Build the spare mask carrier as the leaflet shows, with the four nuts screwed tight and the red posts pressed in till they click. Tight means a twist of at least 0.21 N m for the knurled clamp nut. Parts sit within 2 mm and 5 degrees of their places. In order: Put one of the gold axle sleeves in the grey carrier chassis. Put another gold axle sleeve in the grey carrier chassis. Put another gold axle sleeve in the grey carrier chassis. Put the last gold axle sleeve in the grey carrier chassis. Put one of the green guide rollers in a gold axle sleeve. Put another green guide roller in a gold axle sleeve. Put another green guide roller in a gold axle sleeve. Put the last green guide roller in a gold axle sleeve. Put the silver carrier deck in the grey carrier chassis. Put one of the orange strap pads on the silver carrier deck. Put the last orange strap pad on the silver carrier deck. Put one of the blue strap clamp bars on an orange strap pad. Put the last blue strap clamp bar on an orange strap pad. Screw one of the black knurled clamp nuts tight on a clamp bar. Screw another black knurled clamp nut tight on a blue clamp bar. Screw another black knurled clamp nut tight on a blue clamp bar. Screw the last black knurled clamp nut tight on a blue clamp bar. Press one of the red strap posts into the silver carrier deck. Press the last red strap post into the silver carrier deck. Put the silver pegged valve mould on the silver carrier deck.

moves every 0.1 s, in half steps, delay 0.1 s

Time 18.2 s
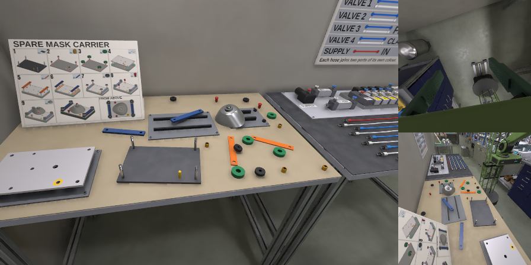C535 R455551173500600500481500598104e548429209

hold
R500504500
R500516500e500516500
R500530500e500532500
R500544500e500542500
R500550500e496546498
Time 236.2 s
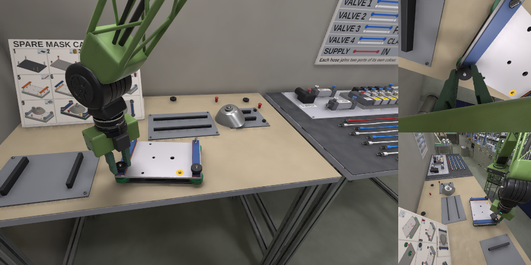C535 R454603346500600500577500564028e530459315

R499498502500580500500
R500498500500580500500
R500498500501580498500
R499498502501580498500
R499498502501580498500
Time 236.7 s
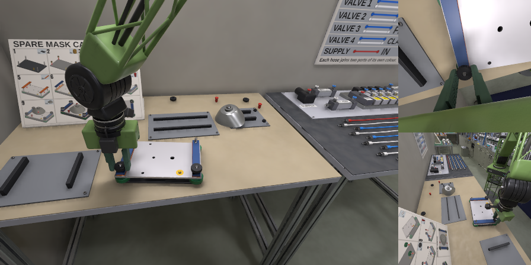C535 R454603346500600500600500493028e530459315

R499498502500578500500
R499498502500578500500
R499498502500580500500
R499498502501580498500
R499498502501578498500
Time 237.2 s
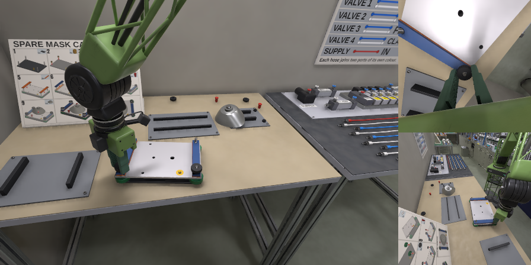C535 R454603346500600500573500432028e530459315

R500498500500560500500
R499498502500538500500
R499498502500518500500
hold
hold
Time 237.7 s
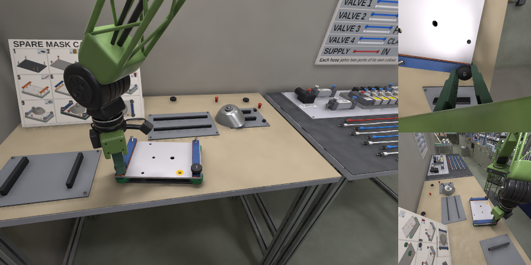C535 R454603346501600500541500409028e530459315

R500498500500500500514
R500498500500500500509
hold
hold
R500500500500494500500
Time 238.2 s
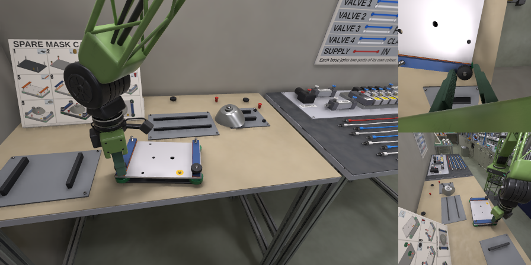C535 R454603347501600500541500409037e530459315

R500500500500468500500
R500500500500438500500
R500500500500424500500
R500500500500422500500
R500500500500420500500
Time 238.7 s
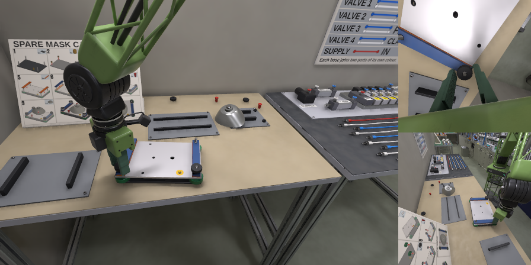C535 R454603347501600500577500437037e530459315

R500500500500420500500
R500500500500420500500
R500500500500420500500
R502500501500420500500
R502500501500422500500
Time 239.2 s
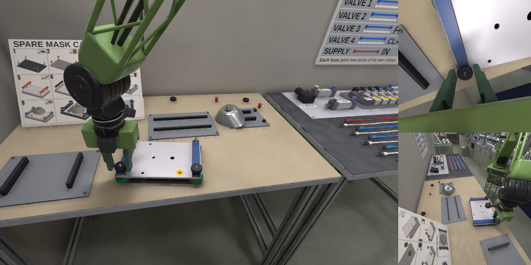C535 R454603347500600501600500508037e530459315

R500500500498422499500
R501500498498420499500
R500500500500420500500
R500500500500420500500
R500500500500420500500
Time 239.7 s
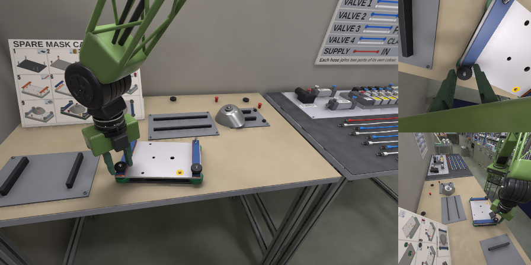C535 R454603347500600500568500574037e530459315

R500500500500420500500
R500500500500422500500
R500502500500422500500
R500500500500420500500
R500498500500420500500
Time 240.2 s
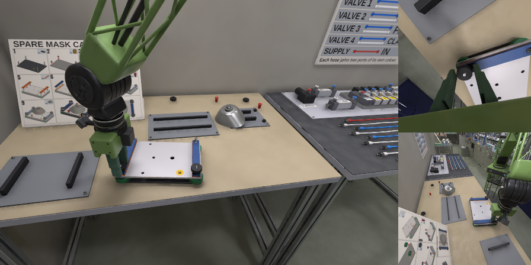C535 R454603347500600500499500600037e530459315

R500500500500420500500
R502500501500420500500
R500500500498420499500
R499500502498422499500
R499502502500422500500
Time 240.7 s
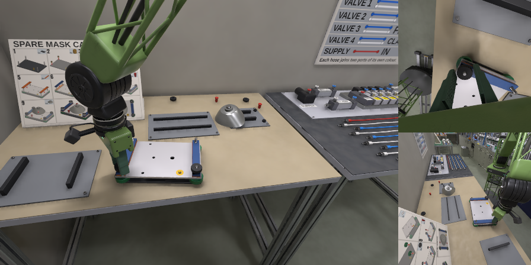C535 R454603347500600499425501566037e530459315

R500500500502420501500
R500498500500420500500
R500500500500420500500
R500500500500418500500
R498500499500418500500
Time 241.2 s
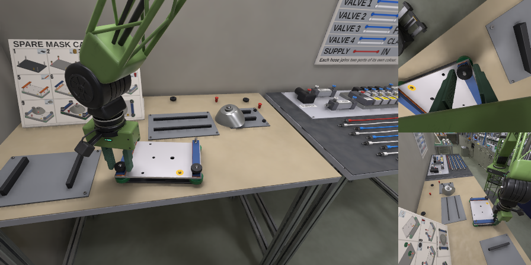C535 R454603347500600500400500504037e530459315

R500500500500418500500
R500500500500418500500
R500498500500434500500
R500500500500458500463
R500500500500478500500
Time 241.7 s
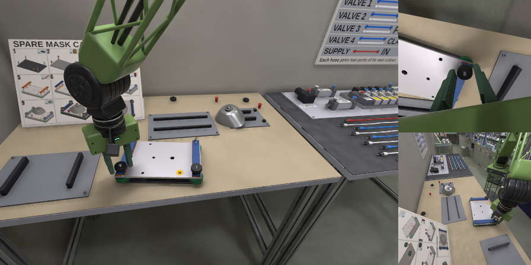C535 R454603347501600500421501439037e530459315

hold
hold
R500500500
R500500500500526500500
R500500500500560500500
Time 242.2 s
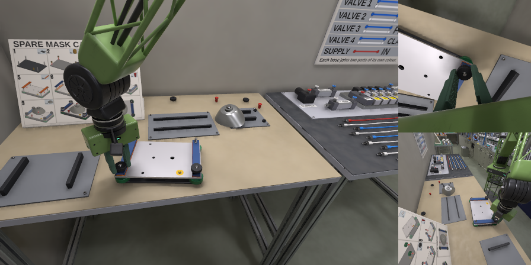C535 R454603347501600500420501440028e530459315

R499500502500578500500
R500500500500582500500
R500500500500582500500
R500500500500582500500
R500500500500580500500
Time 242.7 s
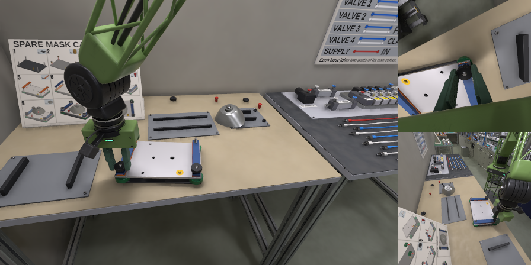C535 R454603347501600500400501504028e530459315

R500500500500580500500
R500500500500580500500
R500500500502580501500
R500500500502580501500
R500500500500580500500
